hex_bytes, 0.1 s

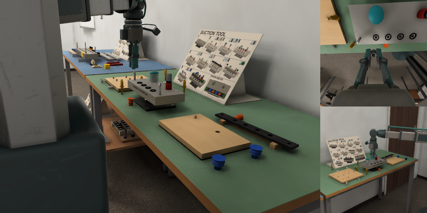R -99 163 998, -1 100 0, 44 0 -90, 13. Base. Camera 1109, 1 32 95, 100 -2 0

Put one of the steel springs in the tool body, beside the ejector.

831929802800800800E8B800800800
